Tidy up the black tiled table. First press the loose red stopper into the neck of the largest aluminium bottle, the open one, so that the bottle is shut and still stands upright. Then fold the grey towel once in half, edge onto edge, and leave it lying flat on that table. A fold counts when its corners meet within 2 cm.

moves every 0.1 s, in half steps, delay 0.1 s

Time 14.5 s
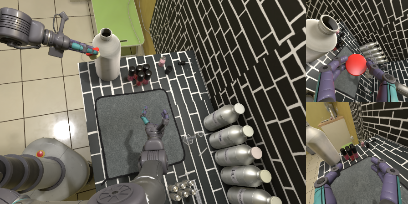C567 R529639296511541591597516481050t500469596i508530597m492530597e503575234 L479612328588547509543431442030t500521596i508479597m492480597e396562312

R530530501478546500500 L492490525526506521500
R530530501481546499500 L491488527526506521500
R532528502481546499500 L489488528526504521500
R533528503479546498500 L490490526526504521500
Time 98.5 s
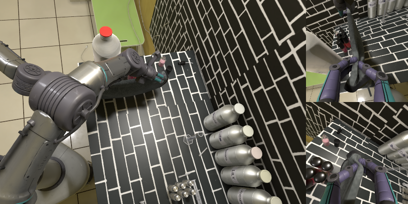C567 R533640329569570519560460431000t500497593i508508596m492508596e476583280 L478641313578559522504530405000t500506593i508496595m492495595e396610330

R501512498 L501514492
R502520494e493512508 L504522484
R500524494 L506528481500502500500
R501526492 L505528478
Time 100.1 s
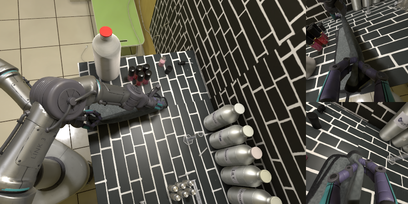C567 R538663311569570519556466424000t500497593i508508596m492508596e469596287 L484663292579559517498530405000t500506593i508496595m492495595e406626319

R509532461517518505500 L508534471496502499500
R511532463519520506500 L508532471
R511530463522520505500 L507530473498500499500
R510526465522520505500 L506528474496500500500
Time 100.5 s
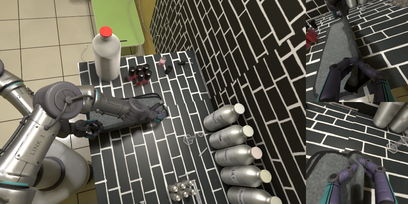C567 R540670303569570520545479413000t500497593i508507596m492508596e466606288 L486670286579559515498528404000t500506593i508496595m492495595e409631313

R508522471519520506500 L505522476496500500500
R507518477516516504500 L505516483
R505512483512512503500 L503510486498500499500
L500506494
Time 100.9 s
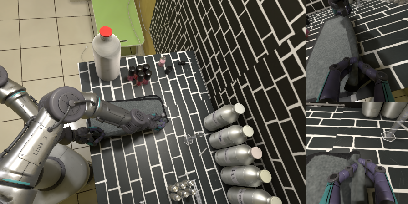C567 R542675297570569520534493406000t500497593i508507596m492508596e467612287 L487675282579559514498526403000t500506593i508496595m492495595e410634309

R499502497502502501500
hold
R500500500 L501500498
hold
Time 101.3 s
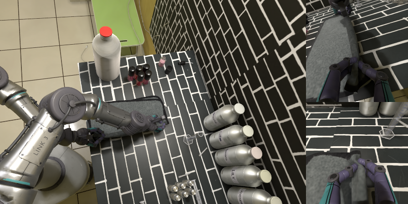C567 R542675296570569520532495405000t500497593i508507596m492508596e467612287 L487676281580559514498525403000t500506593i508496595m492495595e410635308

hold
R499490504 L498490506502500501500
R497478512497498501500 L496478511506500500500
R494462521494496500500 L493460519512500503500
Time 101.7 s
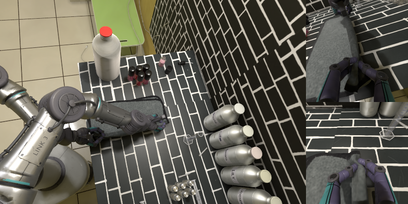C567 R542674297569569520532495406000t500497593i508507596m492508596e467612287 L487674282579559514498526403000t500506593i508496595m492495595e411634308

R491446527493494497500 L491446527517498505500e500468526
R491438533493492497500 L491440533519498506500
R489438537492490499500 L490438535521498506500
R489442539488488497500 L489440539527498507500
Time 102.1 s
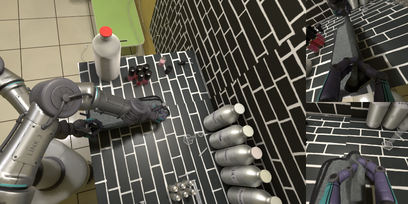C567 R540664303569569520536490407000t500497593i508507596m492508596e466601288 L485665287578559521498536407000t500506593i508496595m492495595e411628313

R490446541486488497500 L488444540531498508500
R489448543486488497500 L488448540533498509500
R488448545487486495500 L487452542536498508500t500472473
R486452544487484495500e520462478 L487456542536498508500e497464514
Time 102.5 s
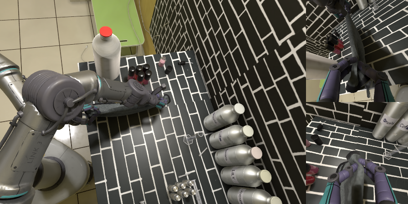C567 R538653312569570519544480412000t500497593i508507596m492508596e470586284 L483652296574558536497555417000t500505593i508496595m492495595e411617318

R487458542486484497500e518476483 L488460540535498510500
R488468540484486496500e518488488 L489468539535498510500
R489478537484486496500e516500493 L489478537537498509500
R490486535486486497500 L491488533536498508500
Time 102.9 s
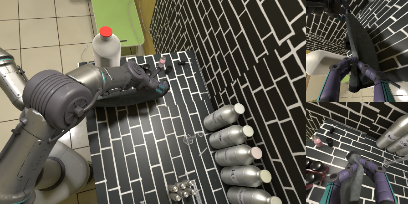C567 R534643322570569519553468422000t500497593i508507596m492508596e474580280 L480643306569549553493577437000t500504593i508496595m492495595e411609320

R492490531488486497500 L491492529532498506500i500525481
R493494523490490498500 L494494521524498505500
R496496516493492497500 L495496513516500504500
L498498506509500504500
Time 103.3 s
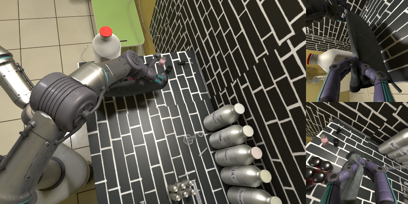C567 R533641328569570519559461430000t500497593i508507596m492508596e476582280 L478642312566540563490588454000t500504592i508495595m492495595e411606320

L499500502504500501500
R499506497 L499508497
R499510497 L500516496
R501516498 L501526492
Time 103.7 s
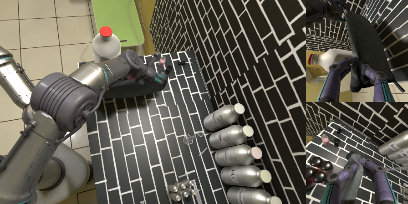C567 R533642328569569520560460431000t500497593i508507596m492508596e476583280 L478643312566539564490589456000t500504592i508495595m492495595e412605320

R501522498 L503532488
R501526496 L503532486
R500528494 L502530486499502502500
R500528494 L503528486
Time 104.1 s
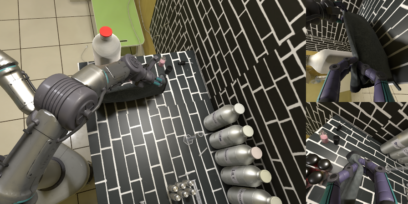C567 R533647328569569520560460431000t500497593i508507596m492508596e476586281 L479649310566540564489589456000t500504592i508495595m492495595e413609318

R501528492 L504528484
R504528489 L503528482499502502500
R505530483502502501500 L504528480496502500500
R507528473504504501500 L506528474492502499500
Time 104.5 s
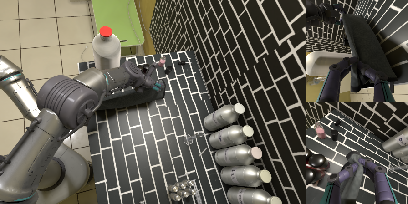C567 R534653326569569520560460431000t500497593i508507596m492508596e476589282 L480656307566541563488588455000t500504592i508495595m492495595e415613315

R510528465504504501500 L508526469489502500500
R511530461506504502500 L509526467487502499500
R512528460506506502500 L507528466486502498500e502528486
R510528459508510501500 L506526468480502496500
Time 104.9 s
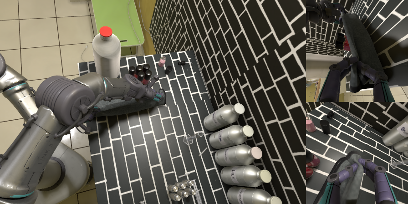C567 R536660318569570520558463427000t500497593i508507596m492508596e474592284 L482662300567545558488584448000t500504592i508496595m492494595e417618311

R509526461512512503500 L508524471473504493500
R510526465514514503500 L508522471468504494500
R510526465516516504500 L507522473466502493500
R509526467516516504500 L507522473466502493500
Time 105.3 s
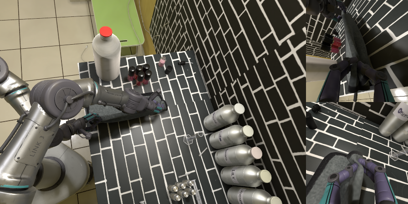C567 R538666310569569520551472419000t500497593i508507596m492508596e467600288 L483667293571554546490572431000t500504592i508496595m492494595e416623310

R508524469516514504500e500532500 L506520474467502491500
R508522471516514504500e505524498 L506518474465502490500
R509520471516516504500e503526497 L506516474465504490500
R509520473516516504500 L505516476467504491500
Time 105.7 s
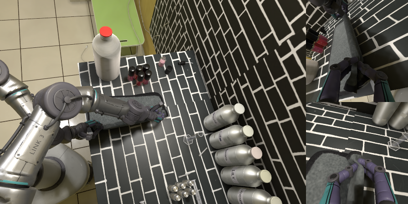C567 R540671303569569520542483411000t500497593i508507596m492508596e466608288 L485672287575558531494552415000t500504592i508496595m492494595e414627309

R506520474514516503500m500486493 L506516479467502491500m500526480
R504516480512512503500 L505512483473502493500
R503512486507508503500 L503508488480502496500
R503506493506506502500 L500504494
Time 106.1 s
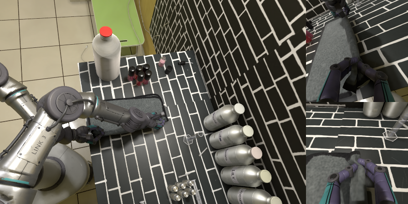C567 R541675299569569520534493406000t500497593i508506596m492508596e466613287 L486675283579559516494533406000t500504593i508497595m492494595e412631309

L500502496496500499500
hold
hold
hold
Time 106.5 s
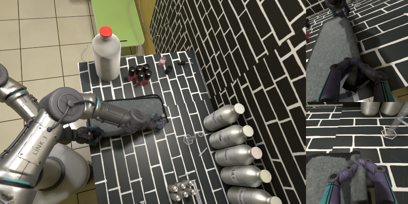C567 R541675298569569520532495405000t500497593i508506596m492508596e467613287 L487675282579559515495531405000t500504593i508497595m492494595e411632309

L497496503490494498500t500475477i500521484m500524483
L495494507480486496500t500486491i500510494m500512493
L497494507478484495500t500504502i500494501m500497500
L499496508478484495500t500512503i500488502m500491501
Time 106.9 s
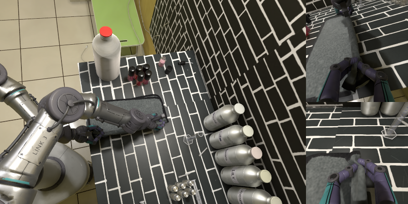C567 R541675298569569520532495405000t500497593i508506596m492508596e467613287 L486675283580559514500524403000t500504593i508497595m492493596e410633310

L499500508478484495500t500513504i500487502m500491501
L496502509477484497500t500512502i500489501m500492500
L496504505475482497500t500504501i500496501m500497501
L497504501476482495500
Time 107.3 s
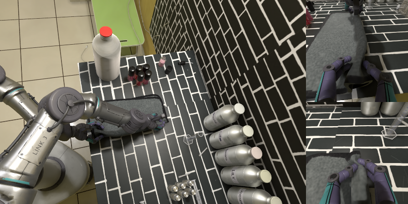C567 R541675298569569520532495405000t500497593i508506596m492508596e467613287 L486675285579559514514505401022t500517596i508484597m492484597e408636310

L497504501476482495500t500497499i500501500m500501500
L498504499478484495500t500491497i500507498m500507498e487522490
L498502499487490499500t500486494i500511496m500511496
Lt500491497i500508498m500508498
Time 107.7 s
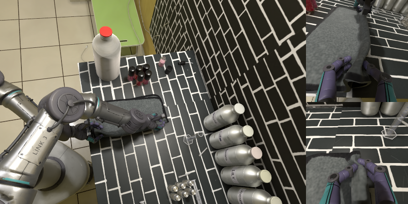C567 R541675298569569520532495405000t500497593i508506596m492508596e467613287 L485676285580559514526488404015t500513595i508486596m492486596e405640309

L501500498500500500500t500497499i500503499m500503499
Lt500502502i500499501m500500501
Lt500502502m500499501
Lt500502502i500498501m500499501
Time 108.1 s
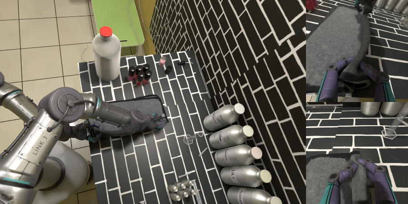C567 R541675298569569520532495405000t500497593i508506596m492508596e467613287 L485676285579559514527487404006t500508594i508491595m492491595e405640308

hold
Lt500501501i500499501
hold
Lm500499501
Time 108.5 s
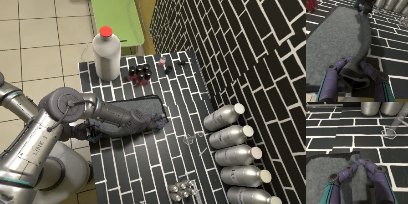C567 R541675298569569520532495405000t500497593i508506596m492508596e467613287 L485676285579559514527487404008t500510595i508490596m492490596e405640308

hold
Lt500493497i500506498m500505499
Lt500480488i500516492m500515493
Lt500471476i500525484m500525485
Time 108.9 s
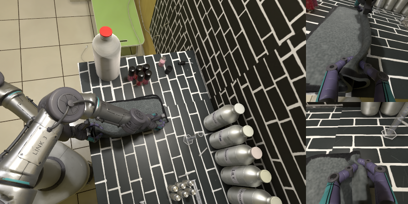C567 R541675298569569520532495405000t500497593i508506596m492508596e467613287 L485676285579559514527487404004t500507594i508492596m492492596e405640308

Lt500471471i500527481m500527481
R498498499 L500498500t500472472i500526482
R499494502498498499500 L499494502506502500500
R498486506 L499486504512506503500
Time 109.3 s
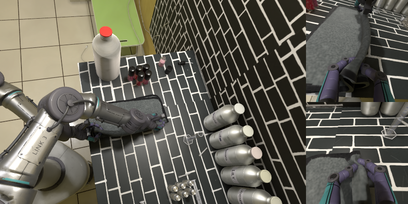C567 R541675298569569520532495405000t500497593i508506596m492508596e466613287 L485676285579559514526488404000t500505593i508494595m492494595e405640308

R496478509498498499500 L498476506519512506500
R497470514496496499500 L497470507526514506500
R496466516496496499500 L498468510529514508500
R496466516496496500500 L499466508531516508500
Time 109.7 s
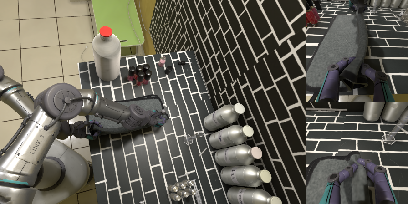C567 R541670300569569520534493406000t500497593i508506596m492508596e466609288 L485670287579559517518504402000t500504593i508494595m492494595e407636311

R496466516496496500500 L497466507531516508500
R496466516496496499500 L496466509531516508500
R493464517496496499500 L497464512531516508500
R494462519494494498500 L496462516531514508500t500473473
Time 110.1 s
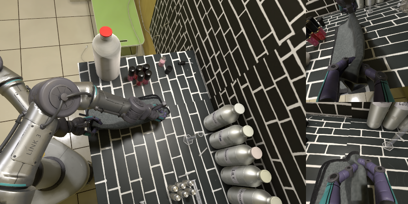C567 R540663304569569520537489408000t500497593i508506596m492508596e466601288 L484663289577560522506528404000t500504593i508494595m492494595e410628315

R494460526490492498500 L494460521531508508500e503466514
R491456533488490497500 L492456531531504508500
R487452542486486497500 L489452539533502509500
R485450548484484496500 L486450544536498508500
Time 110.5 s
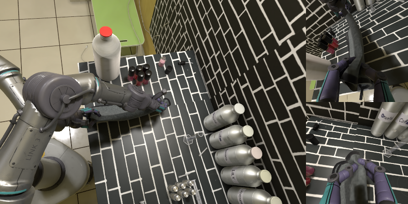C567 R538654310569570519543482411000t500497593i508506596m492508596e468590286 L483654295575558532498550413000t500504593i508494595m492494595e411619318

R487448549485484494500 L488452545536498508500
R486456544486484497500 L489458543535498510500
R487468542486484497500 L488470540533496509500
R489478539484484496500 L488480536534496507500
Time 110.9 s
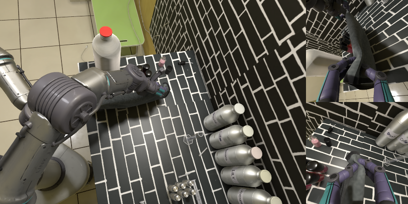C567 R535644320569570520552471420000t500497593i508506596m492508596e477580279 L480644305570553548495571430000t500504592i508494595m492495595e411609321

R490488535484484496500 L489486532534498507500t500474474
R491492529486488497500 L492492529527498507500
R494494521491492496500 L494494521520498504500
R497496514496494499500 L496496511512500503500
